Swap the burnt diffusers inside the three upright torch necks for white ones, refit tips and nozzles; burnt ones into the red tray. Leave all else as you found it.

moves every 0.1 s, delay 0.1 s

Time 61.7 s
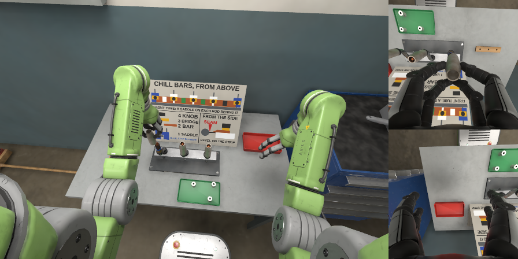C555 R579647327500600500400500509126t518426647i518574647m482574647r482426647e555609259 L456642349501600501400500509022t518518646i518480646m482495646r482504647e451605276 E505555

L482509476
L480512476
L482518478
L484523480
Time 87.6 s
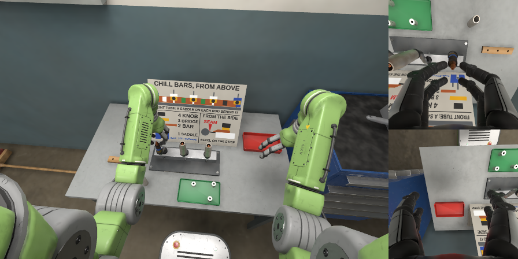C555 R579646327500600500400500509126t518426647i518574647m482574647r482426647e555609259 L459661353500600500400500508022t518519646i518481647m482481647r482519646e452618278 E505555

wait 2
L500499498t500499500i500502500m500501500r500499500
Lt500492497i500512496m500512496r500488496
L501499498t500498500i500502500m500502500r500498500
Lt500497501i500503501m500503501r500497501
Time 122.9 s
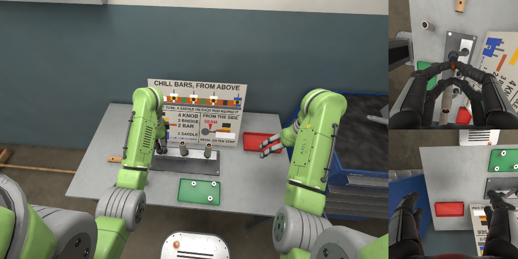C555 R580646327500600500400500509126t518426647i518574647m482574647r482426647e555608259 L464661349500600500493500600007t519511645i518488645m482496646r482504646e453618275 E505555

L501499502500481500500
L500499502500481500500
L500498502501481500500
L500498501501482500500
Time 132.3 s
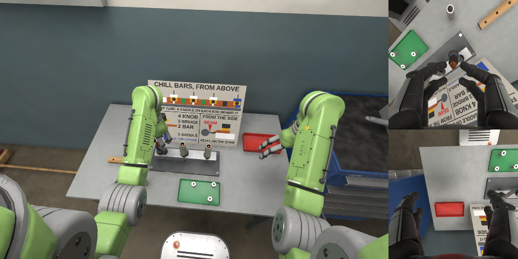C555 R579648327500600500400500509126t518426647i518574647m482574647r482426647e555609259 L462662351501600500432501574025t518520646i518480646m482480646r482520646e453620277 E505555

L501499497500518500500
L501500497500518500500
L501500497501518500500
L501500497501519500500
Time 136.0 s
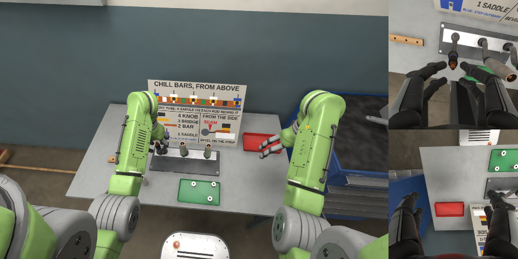C555 R579647327500600500400500509126t518426647i518574647m482574647r482426647e555609259 L459661344500600499600500505025t518520646i518480646m482480646r482520646e452613269 E505555

L499501498t500497499i500504499m500505499r500495499
Lt500486495i500520492m500520492r500480492
Lt500498500i500503500m500502500r500498500
Lt500491497i500514495m500513495r500487495
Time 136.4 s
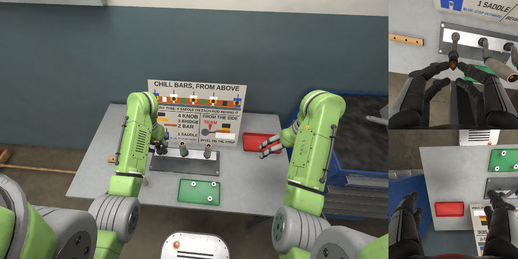C555 R579647327500600500400500509126t518426647i518574647m482574647r482426647e555609259 L459662343500600499600501505010t518513644i518487644m482491643r482509643e452613269 E505555

Lt500485493i500523489m500518491r500482491
L500500499t500482491i500527485m500523487r500477487
Lt500474484i500537474m500530478r500470478
Lt500473484i500538473m500531477r500469477
Lt500471483i500541472m500533476r500467476
hold
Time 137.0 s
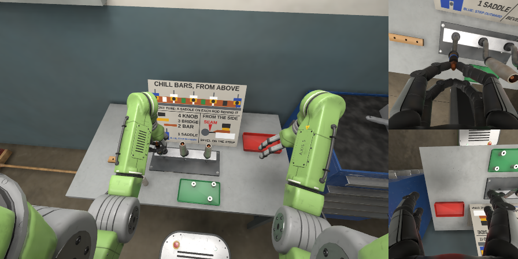C555 R579647327500600500400500509126t518426647i518574647m482574647r482426647e555609259 L459662343500600499600500505007t518511644i518488644m482495641r482505641e452613268 E505555

Li500541471
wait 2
L500499499500498500500
L501499499500495500500
L501499499501491500500
L502499500501488500500
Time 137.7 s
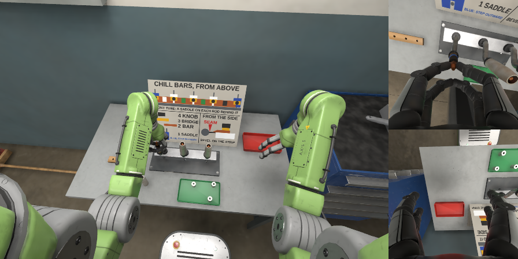C555 R579647327500600500400500509126t518426647i518574647m482574647r482426647e555609259 L459662343500600499600501508007t518511644i518488644m482495641r482505641e452613269 E505555

L502499500500485500500
L503499500500482500500
L503499500500481500500
L503499501500481499500
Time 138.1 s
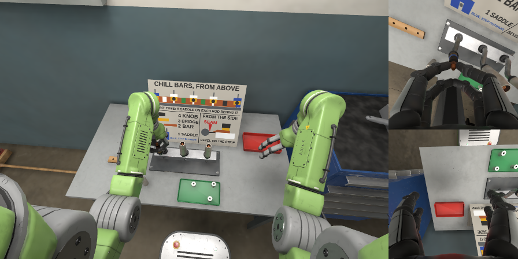C555 R579647327500600500400500509126t518426647i518574647m482574647r482426647e555609259 L460662344500600499595501531007t518511644i518488644m482495641r482505641e452614269 E505555

L504499501500481499500
L503499500500482500500
L503499500500482500500
L503499501501481500500
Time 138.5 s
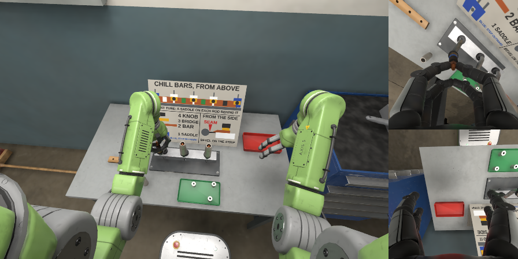C555 R580647327500600500400500509126t518426647i518574647m482574647r482426647e555609259 L462662344500600499583500556007t518511644i518488644m482495641r482505641e453616270 E505555

L503499501501481500500
L503499501500481500500
L503499502500481500500
L502499502500482500500
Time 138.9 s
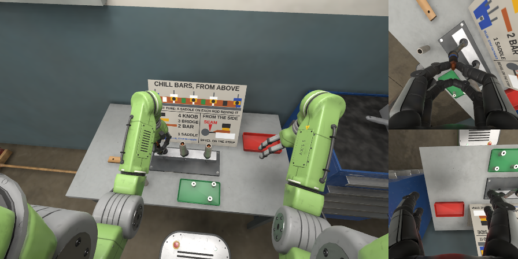C555 R580647327500600500400500509126t518426647i518574647m482574647r482426647e555609259 L463662345500600500563500578007t518511644i518488644m482495641r482505641e453617271 E505555

L502499502500482500500
L501499502500481500500
L501499502500481500500
L501499502500481500500
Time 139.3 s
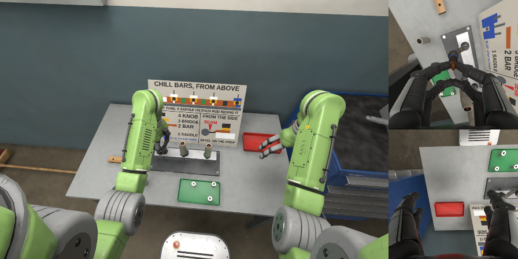C555 R580647327500600500400500509126t518426647i518574647m482574647r482426647e555609259 L463662346500600499538500592007t518511644i518488644m482495641r482505641e453619273 E505555

L501498502501482500500
L501498502501482500500
L501499502500481500500
L501499503500481500500
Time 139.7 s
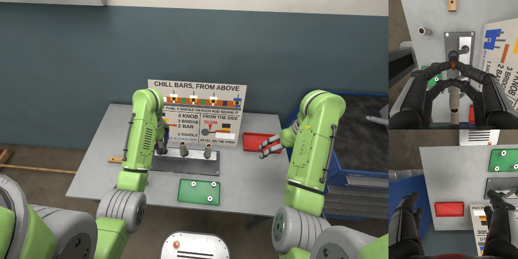C555 R580647327500600500400500509126t518426647i518574647m482574647r482426647e555609259 L464662347500600500511500599007t518511644i518488644m482495641r482505641e453620274 E505555

L500499502500481500500
L500499502500481500500
L500499503500481500500
L500499502500482500500
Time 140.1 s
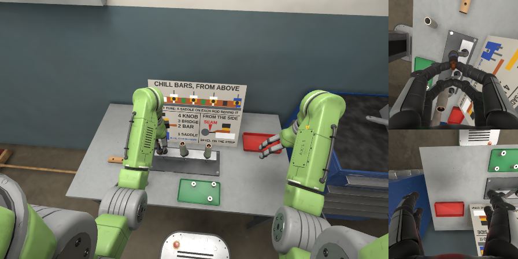C555 R580647327500600500400500509126t518426647i518574647m482574647r482426647e555609259 L464662349501600500482500598007t518511644i518488644m482495641r482505641e453622276 E505555

L500499502500482500500
L499499502500481500500e500497502
L499499502500481500500e500496502
L499499502501481500500
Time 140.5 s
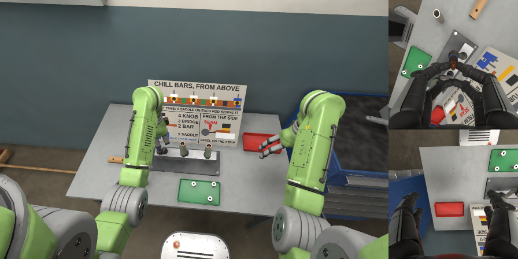C555 R580647327500600500400500509126t518426647i518574647m482574647r482426647e555609259 L463662350501600500455501589007t518511644i518488644m482495641r482505641e454622277 E505555

L499499502501481500500
L499499502500482500500
L498499501500482500500e500497503
L498499501500481500500e500497502
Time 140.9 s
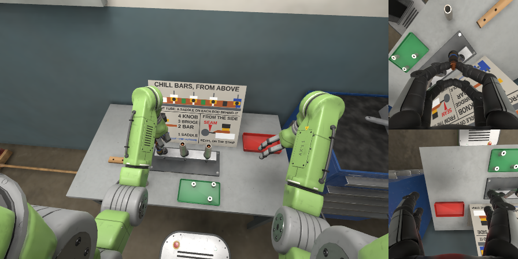C555 R580648327500600500400500509126t518426647i518574647m482574647r482426647e555610259 L462662352501600500431500573007t518511644i518488644m482495641r482505641e453623278 E505555

L498499501500481500500
L497499501500481500500
L497499501500481500500
L497498501500481501500
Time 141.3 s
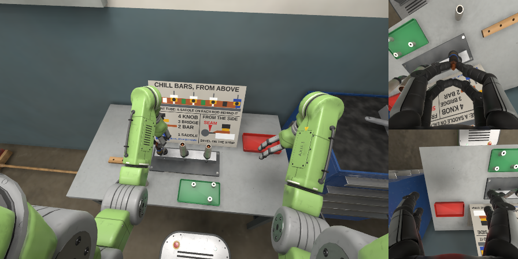C555 R579648327500600500400500509126t518426647i518574647m482574647r482426647e555610259 L461663352501600500413501550007t518511644i518488644m482495641r482505641e453624279 E505555

L497498500500481501500
L497499500500482500500
L497499500500482500500
L497498500500481500500
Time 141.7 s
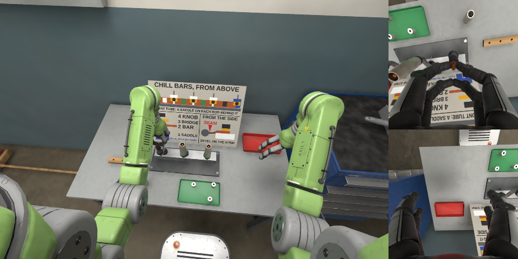C555 R579648327500600500400500509126t518426647i518574647m482574647r482426647e555610259 L460663353500600500403500523007t518511644i518488644m482495641r482505641e453625279 E505555

L497498500500481500500
L497498499500481500500
L497498499500481500500
L497498499500482500500
